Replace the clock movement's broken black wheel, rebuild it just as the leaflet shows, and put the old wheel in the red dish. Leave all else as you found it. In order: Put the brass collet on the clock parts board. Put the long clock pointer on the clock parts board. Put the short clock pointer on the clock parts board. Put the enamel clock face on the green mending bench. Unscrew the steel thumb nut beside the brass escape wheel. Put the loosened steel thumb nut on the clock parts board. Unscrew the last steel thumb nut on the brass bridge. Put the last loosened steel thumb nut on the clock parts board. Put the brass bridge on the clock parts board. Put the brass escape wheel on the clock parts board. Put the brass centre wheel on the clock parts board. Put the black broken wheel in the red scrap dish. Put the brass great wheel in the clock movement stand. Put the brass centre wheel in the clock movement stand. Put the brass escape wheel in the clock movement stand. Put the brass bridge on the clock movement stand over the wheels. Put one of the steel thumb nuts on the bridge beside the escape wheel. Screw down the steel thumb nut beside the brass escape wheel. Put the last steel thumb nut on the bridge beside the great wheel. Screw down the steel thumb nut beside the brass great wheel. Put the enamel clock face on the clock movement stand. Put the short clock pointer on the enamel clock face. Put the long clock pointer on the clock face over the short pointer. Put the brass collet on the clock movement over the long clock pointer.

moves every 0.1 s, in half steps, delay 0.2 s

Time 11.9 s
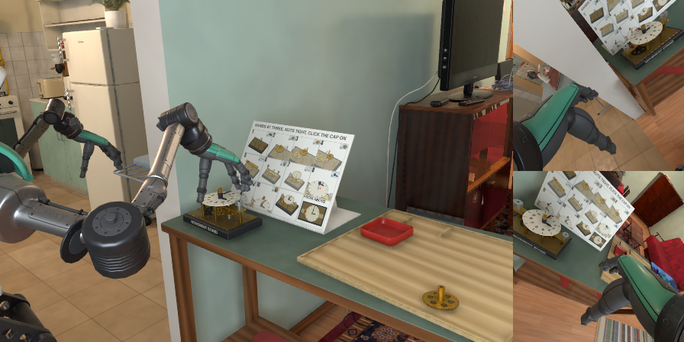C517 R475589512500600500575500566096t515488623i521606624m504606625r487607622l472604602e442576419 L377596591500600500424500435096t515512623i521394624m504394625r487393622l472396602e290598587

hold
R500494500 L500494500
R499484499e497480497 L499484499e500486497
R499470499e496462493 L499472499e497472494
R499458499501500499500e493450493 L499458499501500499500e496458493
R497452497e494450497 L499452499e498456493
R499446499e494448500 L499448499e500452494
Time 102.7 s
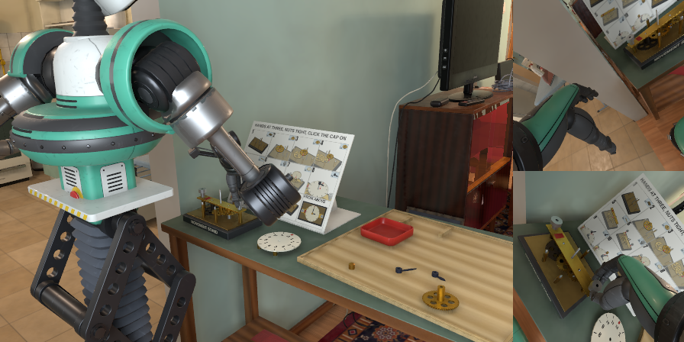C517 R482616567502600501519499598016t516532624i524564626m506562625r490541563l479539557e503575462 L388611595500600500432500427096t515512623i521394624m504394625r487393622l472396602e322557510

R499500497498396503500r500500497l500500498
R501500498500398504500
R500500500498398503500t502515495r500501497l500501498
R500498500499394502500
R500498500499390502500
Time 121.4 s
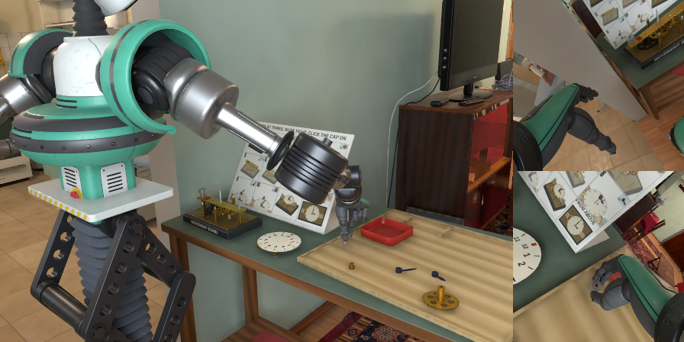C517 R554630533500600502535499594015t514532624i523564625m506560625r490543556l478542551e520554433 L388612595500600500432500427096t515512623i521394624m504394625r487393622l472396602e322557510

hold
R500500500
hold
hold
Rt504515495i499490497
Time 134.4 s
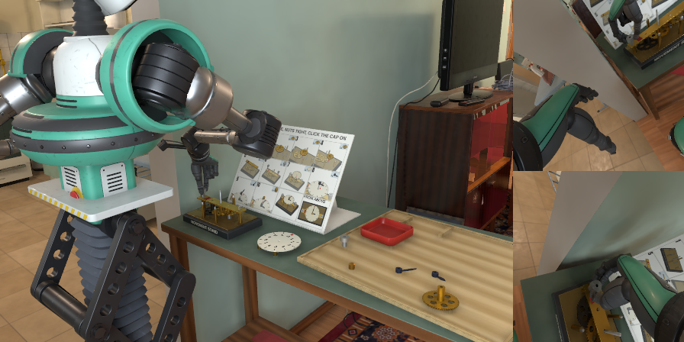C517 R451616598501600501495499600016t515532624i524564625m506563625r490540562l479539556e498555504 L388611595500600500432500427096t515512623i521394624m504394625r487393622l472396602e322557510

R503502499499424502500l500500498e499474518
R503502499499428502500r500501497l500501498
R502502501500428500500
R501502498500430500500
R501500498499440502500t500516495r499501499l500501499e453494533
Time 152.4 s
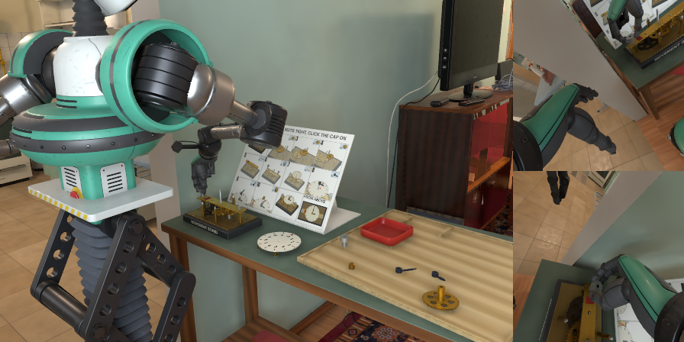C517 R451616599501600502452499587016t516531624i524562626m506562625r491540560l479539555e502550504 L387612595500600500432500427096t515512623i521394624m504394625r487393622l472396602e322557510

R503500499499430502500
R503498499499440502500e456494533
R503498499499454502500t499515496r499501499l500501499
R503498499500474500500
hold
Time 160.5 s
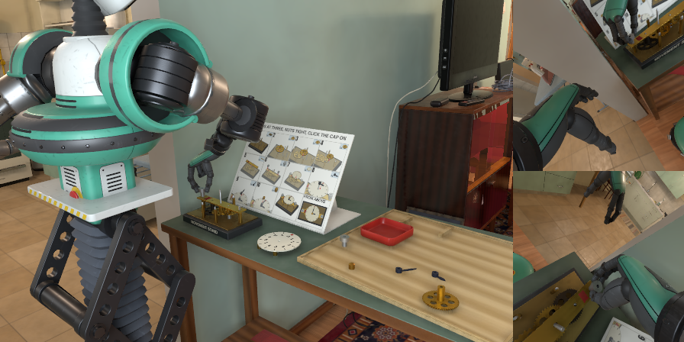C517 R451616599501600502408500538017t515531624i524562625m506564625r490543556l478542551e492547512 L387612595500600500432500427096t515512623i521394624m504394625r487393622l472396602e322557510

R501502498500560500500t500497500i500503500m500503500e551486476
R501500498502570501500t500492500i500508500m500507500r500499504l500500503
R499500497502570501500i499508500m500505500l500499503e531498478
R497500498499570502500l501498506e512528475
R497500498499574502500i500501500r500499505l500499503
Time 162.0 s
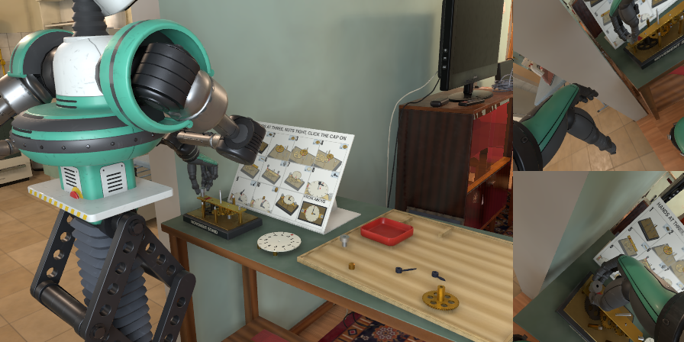C517 R451615599499600503556498583021t515529624i524564626m506565626r490541566l479539560e488558507 L387612595500600500432500427096t515512623i521394624m504394625r487393622l472396602e322557510

R502502497498448499500t501507498i499495499m500494498r500500499l500500499
R502502497498418499500t501512496i498491498m500491497r500500497l500500497
R502502497498402499500t501516494i498490497m499490496l501500497e568472477
R502502497497396501500t500515495r500500497
R504500498497402501500r499500497l501501498
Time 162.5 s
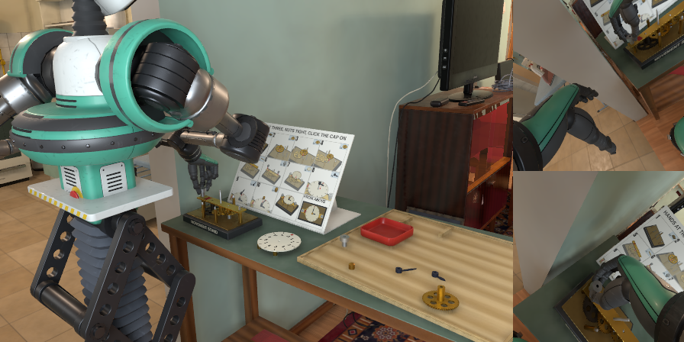C517 R451616599501600502533498594017t516531624i524562626m507564626r490541564l479539559e493557505 L388612595500600500432500427096t515512623i521394624m504394625r487393622l472396602e322557510

R504500498497414501500l500500498
R503500499497422501500t499514496r500500497l500500498e508470514
R504500500499426502500l500500498
R504498500499426502500r500501497l500501498
R504498500500428500500
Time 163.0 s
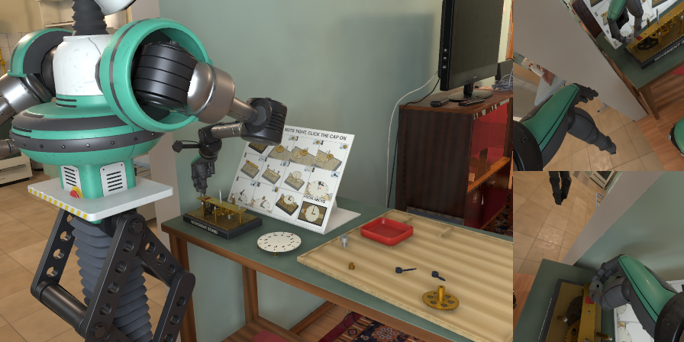C517 R451616599501600501450499587016t516532624i524562625m505563625r490540560l479539555e502547505 L387612595500600500432500427096t515512623i521394624m504394625r487393622l472396602e322557510

R503498499500436500500l500501498e455498530
R503498499499446502500
R503498499499466502500t499515495m501492497r500501499
hold
hold
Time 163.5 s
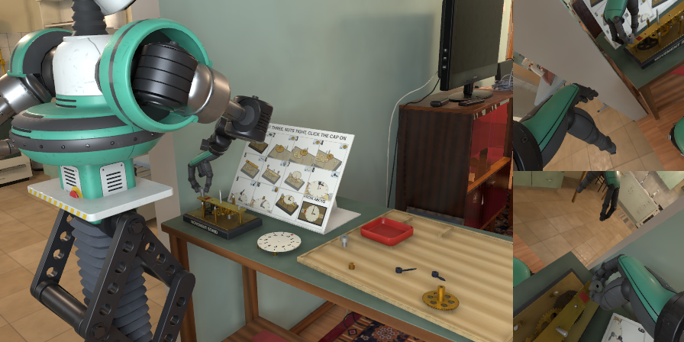C517 R451616599501600502409500542016t516532624i524562625m505563625r490541557l478541552e493547511 L387611595500600500432500427096t515512623i521394624m504394625r487393622l472396602e322557510

R503498499500502500500t499512496i499492497m500493497r500501499l500501499
R503498499500506500500t499505499i499497499m500497499
R502500501500514500500t500499500i500501500m499500500r500499500l500500501
R500500500498526499500t500499500m500501500r500499501l500499501e526494487
R503500499498548499500t500498500i500502500m500501500
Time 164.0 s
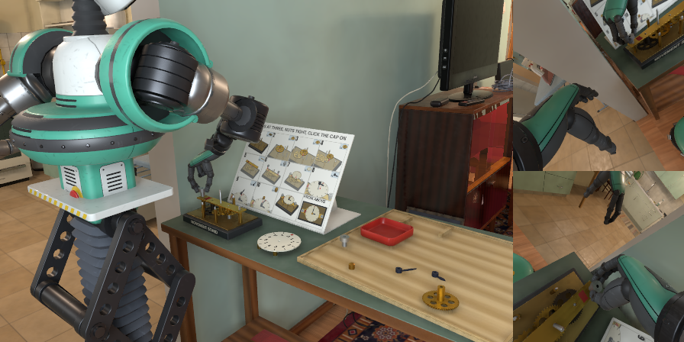C517 R451616599500600502408499539016t515531624i524562625m507564626r490543556l478542551e492547512 L387612595500600500432500427096t515512623i521394624m504394625r487393622l472396602e322557510

R503502499500566500500t500498500i500502500m500502500
R501500498502572501500t500496500i499505500m500504500
R497500498501570503500t500493500i499508499m500507499r500500503l501499503e523506479
R496500500501572503500i499508499m500505499r500499504e506530478
R498500499500574500500i500503500m500502500
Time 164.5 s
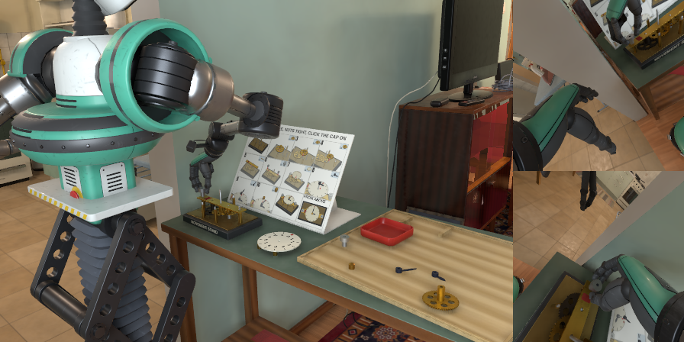C517 R452616599502600502435500576024t515528624i524567626m506567626r490542557l478541552e502544507 L388612595500600500432500427096t515512623i521394624m504394625r487393622l472396602e322557510

R497500501500576500500r500499506l501498503
R497500501502576501500t500503500m500498500l500499505
R499498502502576501500t500505500i500495500m500495500l500500504
R500500500500576500500i500495500m500495500
R498500499501576498500t500504500i500495500m500495500r500500501
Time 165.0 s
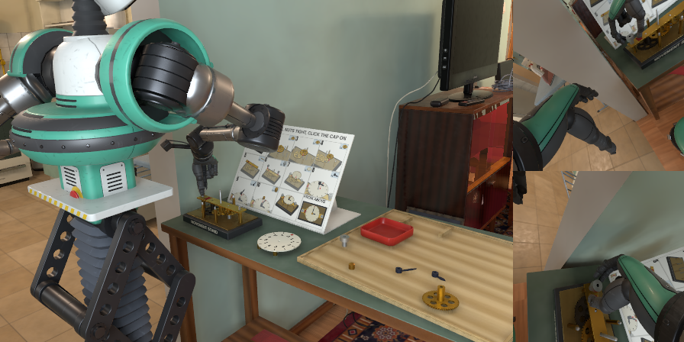C517 R451616598500600502498498600034t515523624i524572625m506571625r490540564l479538557e500552504 L388612595500600500432500427096t515512623i521394624m504394625r487393622l472396602e322557510

R498500499501574498500t500503500i500495500m500495500e442514525
R498500499498560499500t500503500i500495500m500495500
R498502499498540499500t500504500i500495500m500495500
R499502497498506499500i500499500m500500499
R499500497498470499500t501505499i500497499m500497499r500500499
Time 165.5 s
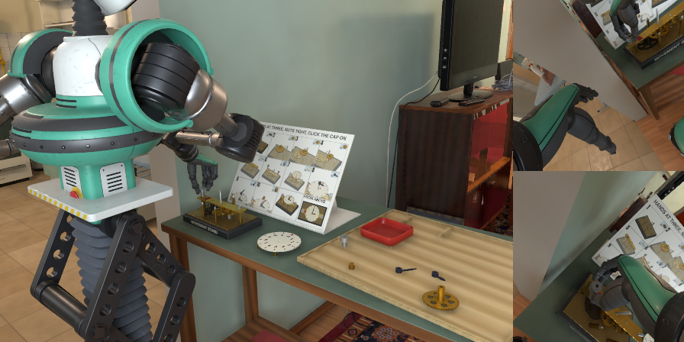C517 R451615599500600503559498581020t515529624i524565626m506564626r490540566l479539559e487557508 L387612595500600500432500427096t515512623i521394624m504394625r487393622l472396602e322557510

R501502498498434499500t502510497i499494498m500494497r500500497l500500498
R501502498498408499500t501515495i498490497m499490496l501500497e569476475
R501500498497398501500r500500497
R501500498497396501500m500492497r500500497l501501497
R501500498497406501500
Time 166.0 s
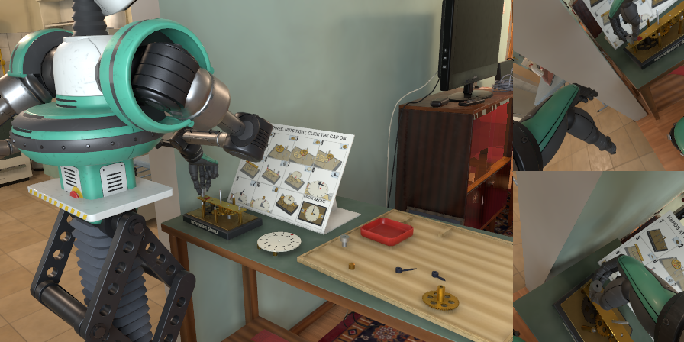C517 R451616599501600502526498597016t516532624i524563625m506562625r490540564l479539558e495555505 L388611595500600500432500427096t515512623i521394624m504394625r487393622l472396602e322557510

R501500498499418502500r500500497l500500498
R501500498499424502500r500500497l500500498e503472515
R503500499500428500500
R502500501500430500500t499513495r499501498l500501498
R501498498497432501500
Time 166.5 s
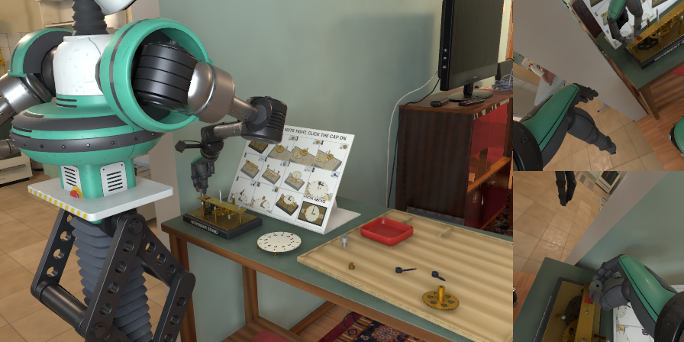C517 R451616599501600502445499584016t516532624i524563625m506562625r491540559l479540554e502546506 L388612595500600500432500427096t515512623i521394624m504394625r487393622l472396602e322557510

R501498498497440501500e455498530
R501498498499454502500t499509497i499494498m500495498r500501499
R501498498499476502500t500503499i500498499m500498499r501500500
R501498498500498500500t501500500i500501500m500501500r500500501
R501498498500514500500t501499500i500502500m500501500
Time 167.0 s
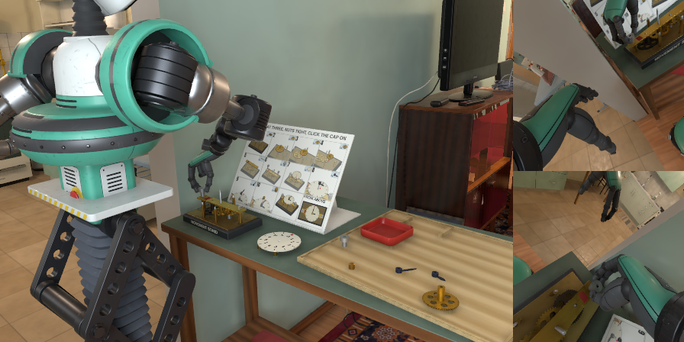C517 R451616599501600502409500541016t516531623i524563625m506562625r490541557l479541552e493547512 L387612595500600500432500427096t515512623i521394624m504394625r487393622l472396602e322557510

R501500498500528500500t500498500i500502500m500502500
R501500498500550500500t500498500i500502500m500502500e544490479
R500500500500566500500t500494500i500506500m500507500r500499501l500500502
R498500499500572500500t499494501i500506500m500507500r500500503e539484481
R497500498500572500500t499495501m500505500r500500504l500498505e522508478
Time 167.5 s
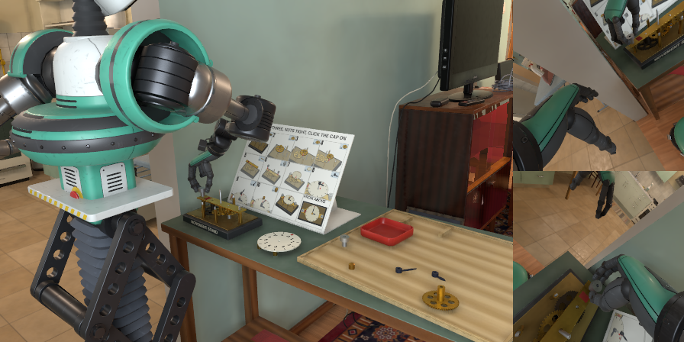C517 R452616599501600502418500558022t516529624i524566625m506565625r490541558l479541552e498546509 L388612595500600500432500427096t515512623i521394624m504394625r487393622l472396602e322557510

R497500498501572503500i500501500r500500503l500499504e507528479
R498500499502574501500t499499500r500500502l500500503
R497500501502574501500r500500502l501500502
R499498502502576501500t500504500i500497500m500497500r500500504l501499502
R499498502500576500500t500505500i500495500m500495500r500500503
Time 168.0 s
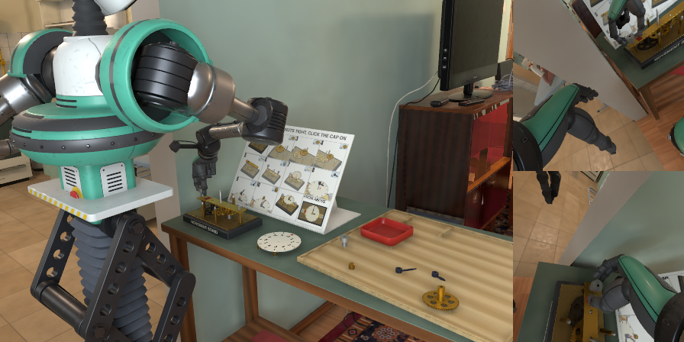C517 R451616598500600501472499596034t515522625i524572625m506572625r490540563l478540557e503548504 L388612595500600500432500427096t515512623i521394624m504394625r487393622l472396602e322557510

R497500501501576498500t500505500i500495500m500495500l500500501
R500500500501576498500t500505500i500495500m500495500e447518521
R498500499500572500500t500504500i500495500m500495500
R498500499498558499500t500504500i500495500m500495500
R499502497498540499500t500499500m500498500
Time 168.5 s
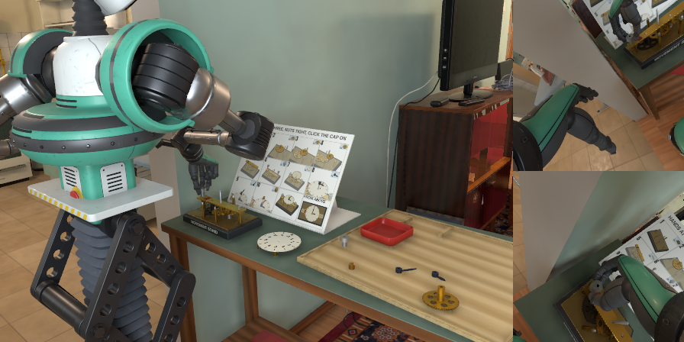C517 R451615599500600503540498592023t515528624i524566625m506566625r490540566l479539560e493556506 L388612595500600500432500427096t515512623i521394624m504394625r487393622l472396602e322557510

R499502497498522499500t501506498i499497499m500497498r500500499l500500499
Rt502513496i498495498m500494497r500500497l500500497
Rt502518494i498492497m500492496l501500497
Rt502511497i499495498m500494498r500500497
R501500498500498500500i499494498r500500497l501501497
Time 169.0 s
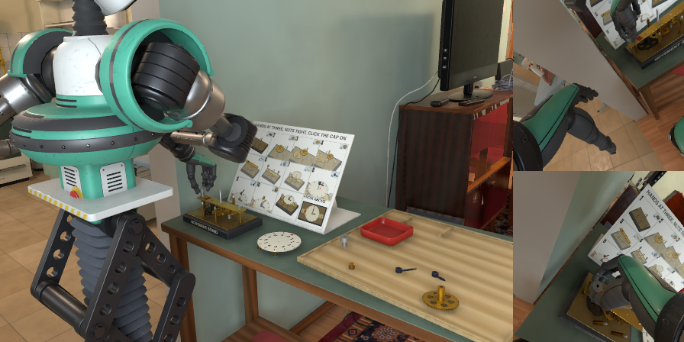C517 R451616599500600502567498574018t515531624i524563625m506564625r490540565l478539559e484557509 L387612595500600500432500427096t515512623i521394624m504394625r487393622l472396602e322557510

R501500498498480499500t502512497i499493498
R501500498498458499500t501510498i499494499r500500497l500500498
R503500499500430500500t501511497i499494498r500500497l500500498e562484480
R503500499499408502500t500513496i499492498l500500498
R503500499497398501500t500514495m500493497r500501498l500501498
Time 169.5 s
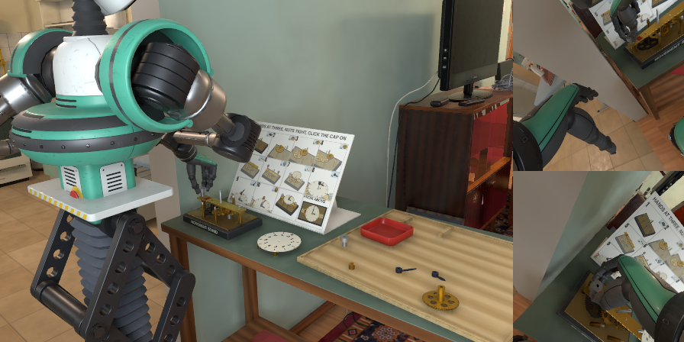C517 R451616599501600502555498584017t516531624i524564625m506563625r490540560l479540554e488557508 L387612595500600500432500427096t515512623i521394624m504394625r487393622l472396602e322557510

R501502498497398501500t500515495i498491497r500501498e549462491
R501500498499408502500l500501499
R503500499499422502500r499501499l500501499
R503500499500428500500e499476513
R502500501500428500500
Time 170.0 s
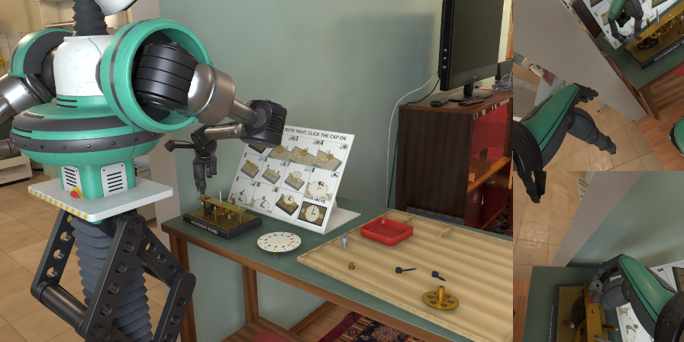C517 R451616598501600501469499595016t516532624i524564625m506563625r490541557l478541552e503548505 L388612595500600500432500427096t515512623i521394624m504394625r487393622l472396602e322557510

R502500501500430500500r500502499
R502498501499432502500
R500498500499440502500
R500498500499454502500t499510497i499493498m500495498e460492530
R500498500500476500500t500503499i500498499m500499499r500499500
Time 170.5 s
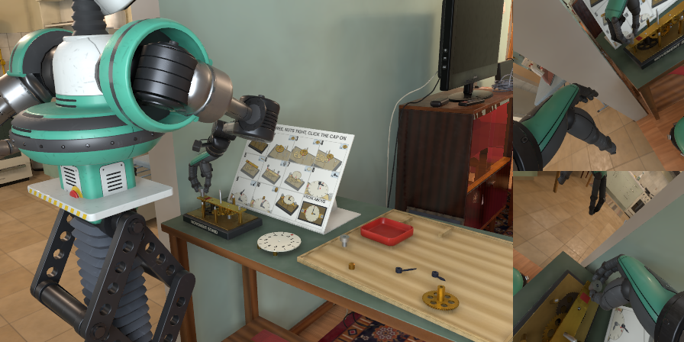C517 R452615599501600502418500557016t516532624i523564625m506563625r490543556l478542551e497547509 L387612595500600500432500427096t515512623i521394624m504394625r487393622l472396602e322557510

R500498500500498500500t500499500i500501500m500501500
R501498498500514500500t500499500i500502500m500502500
R501500498500528500500t500499500i500502500m500502500
R500500500500550500500t500498500i500502500m500502500
R500500500500566500500t500494500i500506500m500506500r500499502l500499501
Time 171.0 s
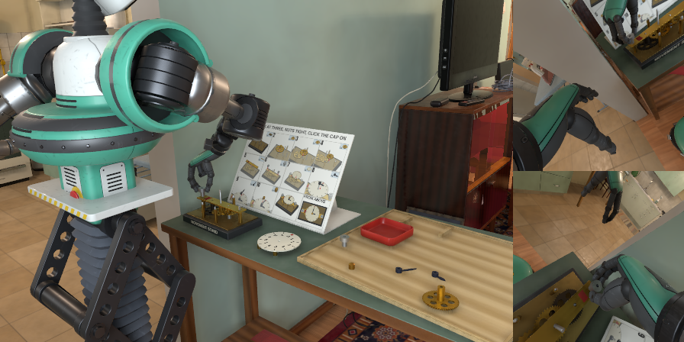C517 R452615599500600502410499543020t516530624i524566625m506565625r490542556l478542551e493546512 L387612595500600500432500427096t515512623i521394624m504394625r487393622l472396602e322557510

R499500497500570500500t500493500i500505500r500499504l500499504
R498500496500572500500t499495500l500499503e524502482
R497500498502572501500r500499506l501499505e507526479
R497500501502574501500r500499505l500500503
R497498501502576501500t500499500r500499505l500500503
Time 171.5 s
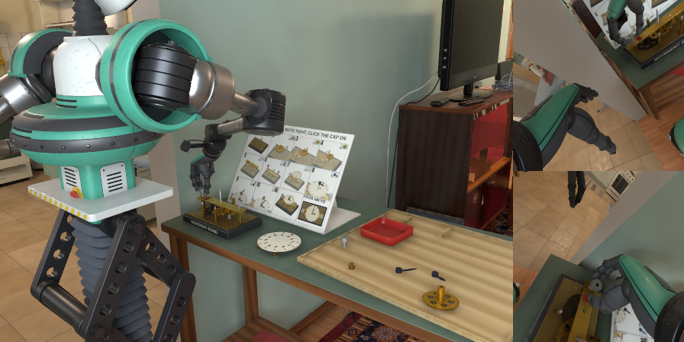C517 R451616598501600501447500585033t516523624i524571625m506571625r490541559l478540554e503544506 L388612595500600500432500427096t515512623i521394624m504394625r487393622l472396602e322557510

R497500501502576501500t500503500i500498500m500498500l501499503
R499500502500576500500t500504500i500496500m500496500
R500500500500576500500i500496500
R498502499500576500500t500504500i500496500m500496500e449520522
R498500499500572500500i500496500m500496500
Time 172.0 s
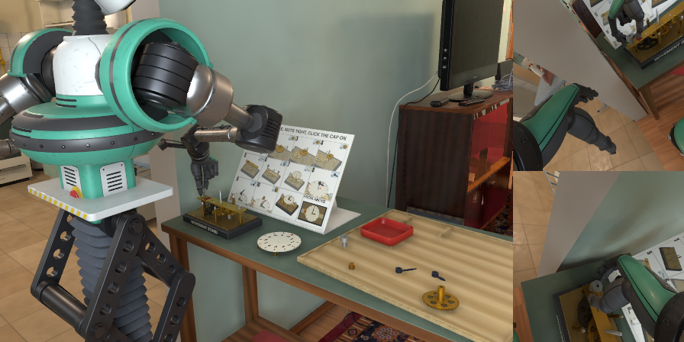C517 R451615599500600502513498599030t515525624i524570625m506569625r490540566l479539559e498553505 L388612595500600500432500427096t515512623i521394624m504394625r487393622l472396602e322557510

R499500497499558497500t500503500i500496500m500496500
R499500497498538499500t500503500i500496500m500496500
R501502498498502499500t500503500i500498500m500501500
R501502498498466499500t500503500i500501500m500501500
R501502498498432499500t500501500i500499500m500498500e556484481
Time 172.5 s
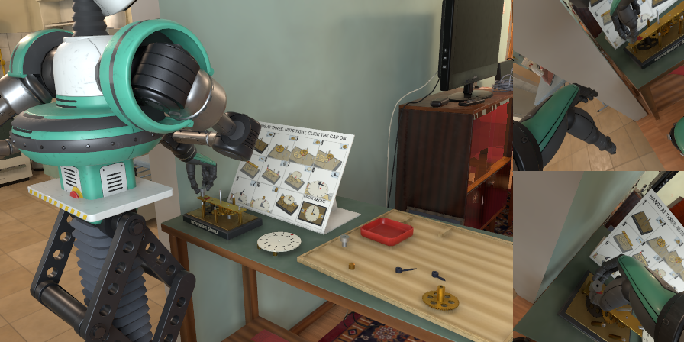C517 R451615599500600503564498577020t515529624i524564625m506565625r490540566l479539559e486557509 L387612595500600500432500427096t515512623i521394624m504394625r487393622l472396602e322557510

R503500499498408499500t500507498i499494499m500494498r500501498l500500499
R505500498498398499500t500513496i499491498m500491497r500500497l500500497
R501500498497396501500t500515495i498490497m500492497r500500497l501500497e550460489
R501500498497408501500t500515495i498490497m500492497r500500497
R503498499499422502500r500500497l501501497
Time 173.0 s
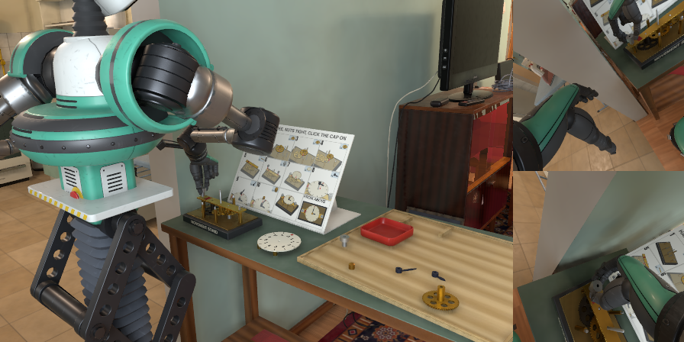C517 R451616599501600502505498600017t516531624i524563626m506563625r490540564l479539558e499552505 L388612595500600500432500427096t515512623i521394624m504394625r487393622l472396602e322557510

R503498499499430502500r500500497
R503498499500430500500r500500497l500500498
R502498501500430500500r500501497l500500498
R502498501499432502500
R502498501499438502500
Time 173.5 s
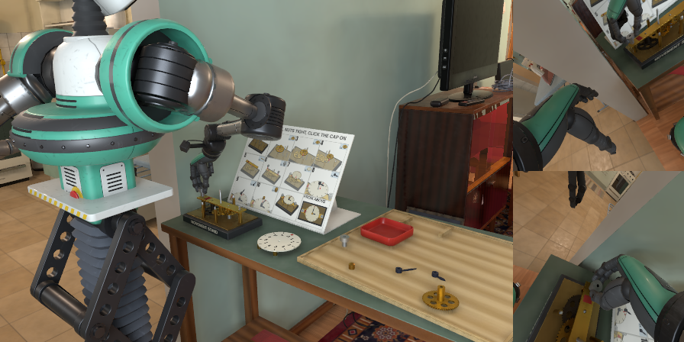C517 R451616599501600502436500577016t516532624i524563626m506563625r490540560l479540554e502546507 L387612595500600500432500427096t515512623i521394624m504394625r487393622l472396602e322557510

R500496500499450502500r499501498l500501499
R500496500500472500500
R500498500500490500500
Rr500502499l500501499
hold
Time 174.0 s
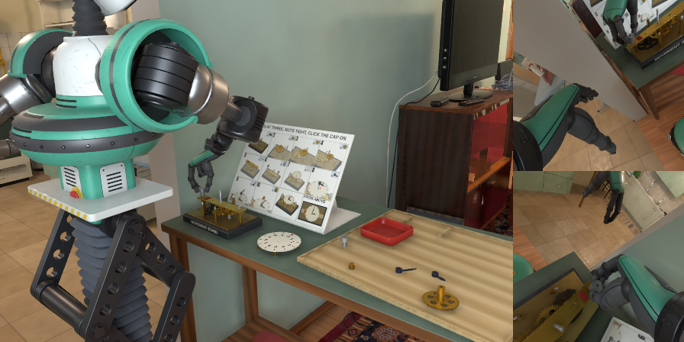C517 R451616599501600502407500538016t516532624i524563625m506563625r490541557l479541552e491548512 L387612595500600500432500427096t515512623i521394624m504394625r487393622l472396602e322557510

hold
hold
R501496498
hold
hold
R501496498500502500500t499511497i499493498m500494498
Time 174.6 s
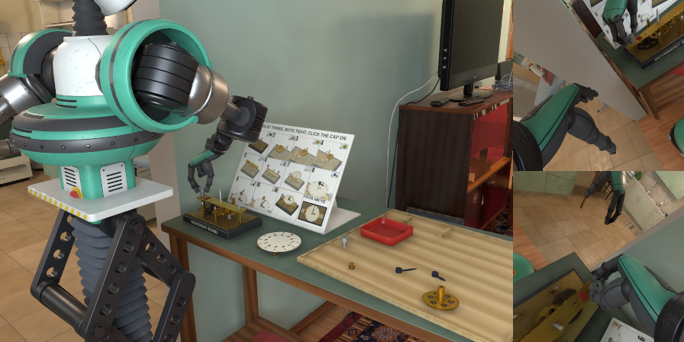C517 R451616599500600502407500537016t516532624i524563626m506563625r490543556l478542551e491547513 L387612595500600500432500427096t515512623i521394624m504394625r487393622l472396602e322557510

R501496498500506500500t500504499i500498499m500498499
R501496498500514500500t500499500i500501500m500501500
R501496498500526500500t500499500i500501500m500501500
R501496498500546500500t500498500i499502500m500501500e544492475
R503498499500566500500t501498500i499502500m500502500
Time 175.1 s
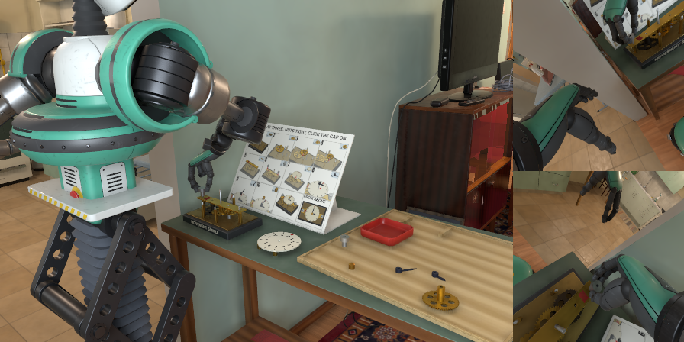C517 R452615599501600501410500545019t516530624i524564626m506565626r490543556l478542551e493548511 L387612595500600500432500427096t515512623i521394624m504394625r487393622l472396602e322557510

R501502498502574501500t500494500i499506500m500505500r500499501l500499501e543486476
R497502498502574501500t500493500i500507499m500507499r500499502e524514474
R495500497501574503500m500504499r500498506l501498505e505534475
R496500500502574501500i500502500m500502500r500499504l501499504
R499500502500576500500i500499500r500499507l501498504
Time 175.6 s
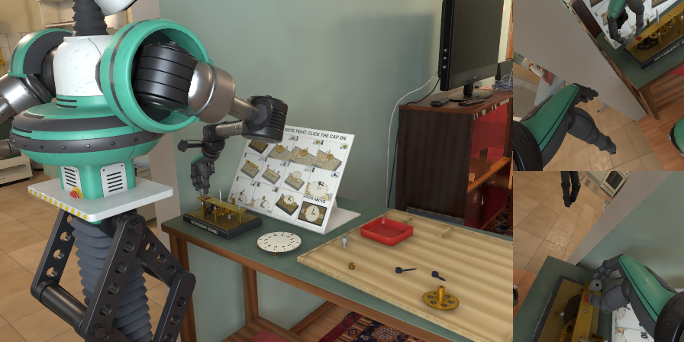C517 R451615598501600501452499588033t515524624i523572625m507571625r490542557l478541552e503547505 L388612595500600500432500427096t515512623i521394624m504394625r487393622l472396602e322557510

R499500502500576500500t499503500m500498500r500499505l500500505
R500500500501576498500t499504500i500496500m500495500l500500504
R497500501501576498500i500496500
R498502499500576500500t500504500i500496500m500495500
R498500499500572500500i500496500m500495500e445512524
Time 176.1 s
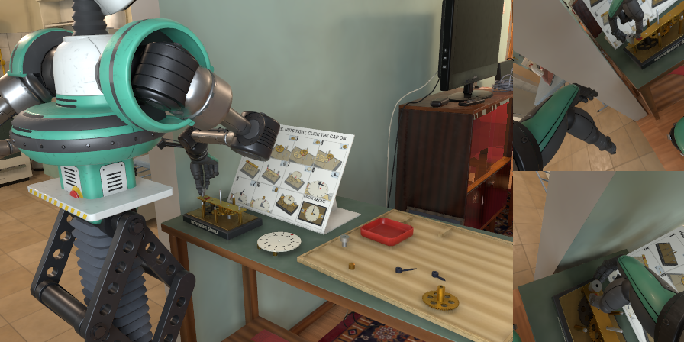C517 R451615598500600502520498598029t515525624i524570625m507569625r490540566l479539560e497555503 L388612595500600500432500427096t515512623i521394624m504394625r487393622l472396602e322557510

R498500499498558499500t500503500i500496500m500495500
R499502497498538499500t500503500i500496500m500495500
R499502497498502499500t500503500i500496500m500501500
R501502498498466499500t500504500i500501500
R501502498498432499500t501504499i500498499m500495498l500500499e557486480
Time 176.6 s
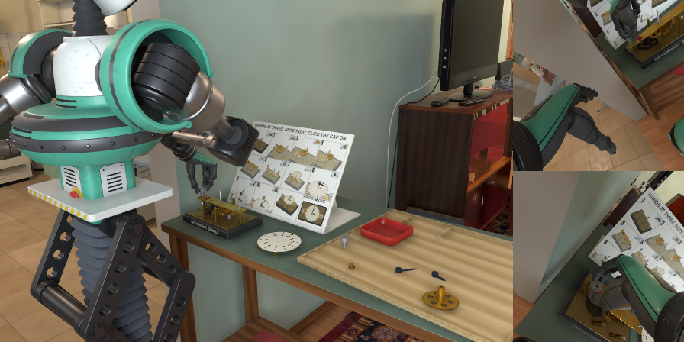C517 R451615599500600502564498577020t515529624i524565625m507564626r490540566l479539560e485559508 L387612595500600500432500427096t515512623i521394624m504394625r487393622l472396602e322557510

R501500498498408499500t501510497i499494498m499491497r500500497l501500497
R503498499498396499500t501514495i499491497m499489496
R501500498497396501500r500500497l501501497
R501498498499406502500m500492497r500500497l501500497e536458502
R501498498499416502500t499513496l500500498
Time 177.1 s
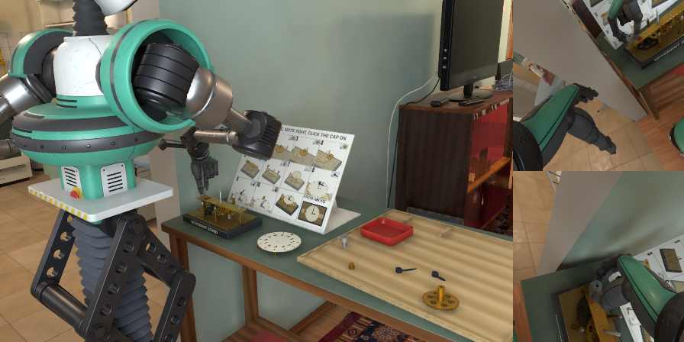C517 R451615598501600501495499600016t516532624i524564625m506563625r490540563l479539557e498555503 L388612595500600500432500427096t515512623i521394624m504394625r487393622l472396602e322557510

R503498499499422502500r500500497l500500498
R503496499499426502500r500500497l500500498
R503496499499428502500
R501496498499432502500r500501498l500501498e460494530
R500496500499440502500
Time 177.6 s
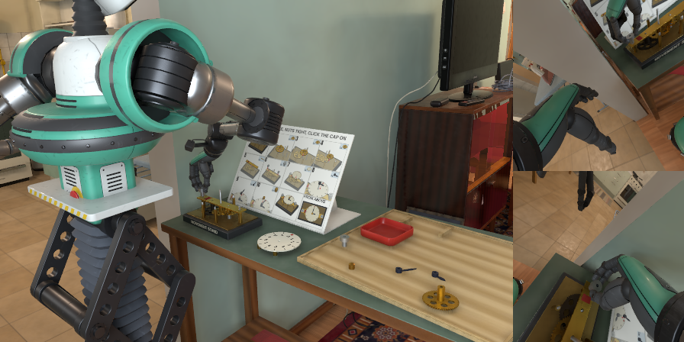C517 R452615599501600502428500569015t516533624i524564625m506563625r490540559l479540553e501548506 L387612595500600500432500427096t515512623i521394624m504394625r487393622l472396602e322557510

R500496500500458500500t499507498i499496499m500495498
Rt500501500i500499500m500499500r500499501l500499501
R499496497500504500500t500499500i500501500m500501500
R501496498499518502500t500499500i500502500m500502500
R501498498500534500500t500499500i500502500m500502500e535496483
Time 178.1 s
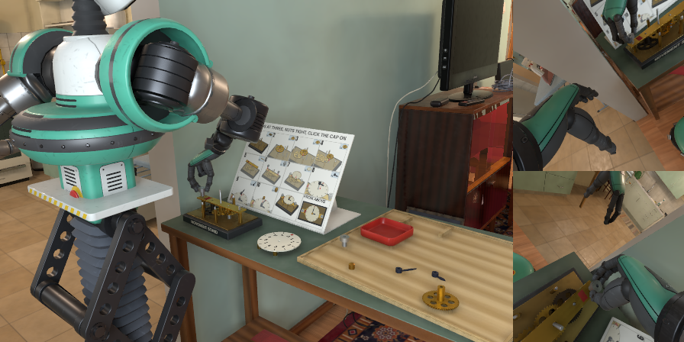C517 R451615599501600502408500539018t516531624i524564625m505563626r491540558l478540552e492547512 L387612595500600500432500427096t515512623i521394624m504394625r487393622l472396602e322557510

R501500498501556498500t500498500i500503500m500502500
R501502498500570500500t500493500i500507500m500506500r500500502l501500502
R498502499501574503500t500493500i499507500r500500503l500500502e533498478
R497502498501574503500i499503500l500501504e514524476
R497500498502574501500t499497500r500500502l500500503
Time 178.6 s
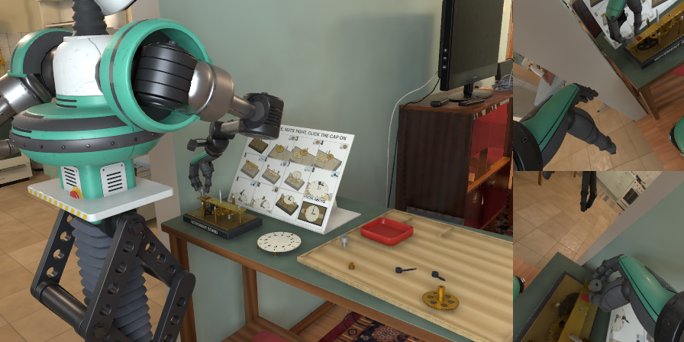C517 R452615598501600501435500576029t516526624i524571625m506569626r491539560l479539554e501545507 L388612595500600500432500427096t515512623i521394624m504394625r487393622l472396602e322557510

R497498501500574500500m501501499r500500502l500500503
R497500501500576500500r500500502
R497500501502576501500t500505500i500497500m501495500r499501504l500499502
R500500500503576499500t500504500m500496500
R500500500501576498500t500504500i500496500m500495500
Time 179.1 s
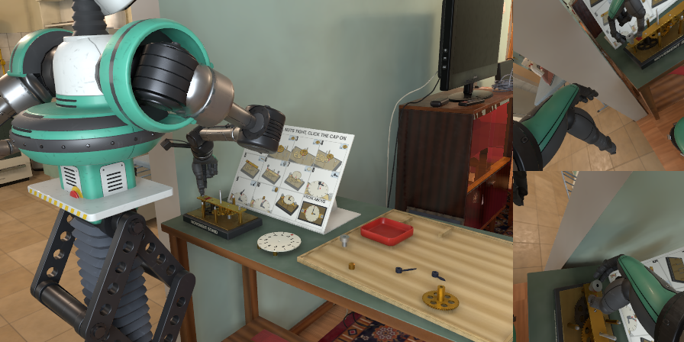C517 R451615598500600502498498600034t515522624i523572625m506572625r491539563l478540558e501552503 L388612595500600500432500427096t515512623i521394624m504394625r487393622l472396602e322557510

R500500500498576499500t500503500i500497500m500495500
R498502499498568499500t500503500i500496500
R497502498498552499500t500503500i500497500m500495500
R499500497498532499500t500503500i500496500m499500500
R499500497498514499500t500504500i500496500
